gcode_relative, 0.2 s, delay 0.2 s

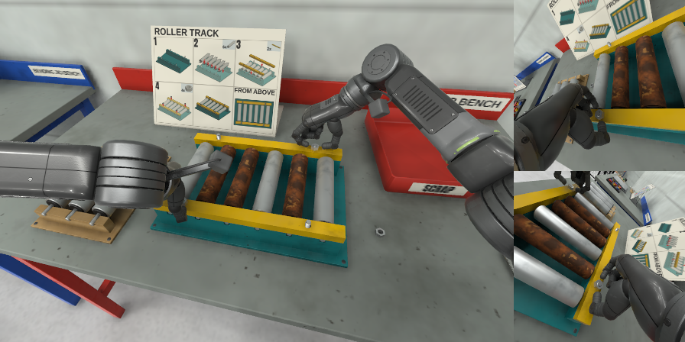R 638 -18 70, 0 1 -100, 1 100 1, 16, tips 17 25 106, 17 69 108, 7 43 69, -10 41 60, -22 40 55. L 418 239 68, 0 0 -100, -87 -49 -1, 17, tips 17 -24 106, 17 -69 107, 7 -43 69, -10 -41 60, -21 -39 55. Base. Camera 163 19 456, 69 16 -71, 20 -98 -3

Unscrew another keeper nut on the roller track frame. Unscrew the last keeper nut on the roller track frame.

T1 G91 G1 X-0.9 Y-1.7 Z0.1 A-0.3 B0.0 C-18.6 S17.4
T1 M100 (ring) 0.0 -0.3 1.4
T1 M100 (little) -0.5 0.1 1.3
T2 G91 G1 X0.6 Y-0.8 Z-0.3 A-0.1 B0.2 C-18.8 S16.7
T2 M100 (little) -0.3 0.0 1.3
